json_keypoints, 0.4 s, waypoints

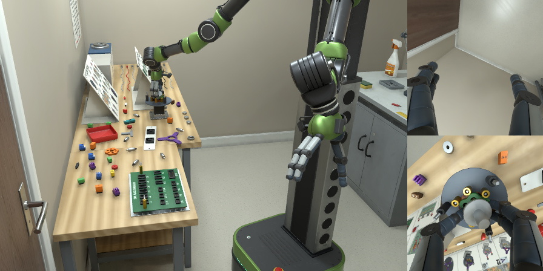R 438 -661 926, -1 -1 -100, 65 76 -2, 34, tips 0 -21 144, 12 31 146, -12 30 146. L 532 685 1185, 33 35 -88, -94 6 -33, 126, tips 0 75 145, 12 -74 147, -12 -74 147. Base. Camera 1101 1258 1654, -40 -81 -43, -90 44 1
{"right": {"points": [439.8, -659.7, 1046.3, 420.6, -681.9, 926.8, 455.9, -640.6, 925.8], "thumb": [0.0, -20.9, 144.4], "index": [11.5, 30.7, 146.1], "middle": [-11.5, 30.3, 146.1]}, "left": {"points": [492.4, 643.6, 1289.8, 463.7, 689.6, 1160.2, 601.2, 680.4, 1208.8], "thumb": [0.0, 75.2, 145.4], "index": [11.5, -74.1, 146.5], "middle": [-11.5, -74.1, 146.5]}, "base": [0.0, 0.0, 0.000]}

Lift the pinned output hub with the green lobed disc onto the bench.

{"right": {"points": [437.6, -660.2, 1048.6, 423.1, -676.6, 929.0, 448.7, -646.5, 928.3], "thumb": [0.0, -11.3, 141.3], "index": [11.5, 23.5, 145.0], "middle": [-11.5, 21.9, 144.6]}, "left": {"points": [491.9, 643.9, 1289.7, 463.2, 689.9, 1160.1, 600.6, 680.7, 1208.8]}, "base": [0.0, -0.1, 0.000]}
